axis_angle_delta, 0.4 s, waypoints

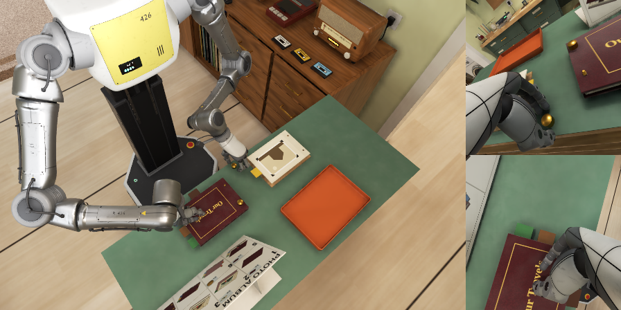R 514 -113 56, 24 67 -70, -23 -67 -71, 11, tips 15 31 134, 16 70 135, 7 47 80, -11 44 72. L 418 129 17, 0 0 -100, -94 -34 0, 36, tips 14 -25 134, 25 -76 135, 7 -77 135, -11 -44 72. Base. Camera 851 -246 1108, -38 32 -87, 63 78 1

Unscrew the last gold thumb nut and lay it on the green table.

right position: -0.1 0.0 -0.6; rotation: -0.06 0.89 -0.44 0.6; gripper: 2.5; thumb: 0.0 0.0 0.0; index: -0.3 2.8 0.1; middle: 0.0 0.0 0.0; ring: 0.0 0.0 0.0
left position: 1.6 -1.0 4.0; thumb: 0.0 0.1 0.0; index: 0.0 -0.1 0.0; middle: 0.0 0.0 0.0; ring: 0.0 0.0 -0.1
base: 0.0 0.0 0.0
